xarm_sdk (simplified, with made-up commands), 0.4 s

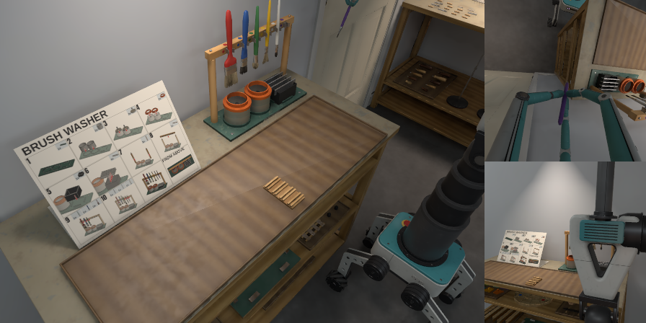R 677 -223 289, 4 28 -96, 39 88 27, 5, tips 0 -9 198, 7 4 197, -7 4 198. Base. Camera -10 1077 851, 48 -50 -72, -71 -71 2
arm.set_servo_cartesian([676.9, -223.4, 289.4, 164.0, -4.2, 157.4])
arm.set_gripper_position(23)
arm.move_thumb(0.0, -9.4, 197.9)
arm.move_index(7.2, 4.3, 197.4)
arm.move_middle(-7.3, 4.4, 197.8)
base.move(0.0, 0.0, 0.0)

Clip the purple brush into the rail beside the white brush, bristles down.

arm.set_servo_cartesian([677.2, -224.2, 309.0, 164.0, -4.4, 157.5])
arm.set_gripper_position(0)
arm.move_thumb(0.0, -4.1, 196.3)
arm.move_index(-0.8, 1.0, 194.0)
arm.move_middle(1.3, 0.1, 194.1)
base.move(0.0, -0.1, 0.0)
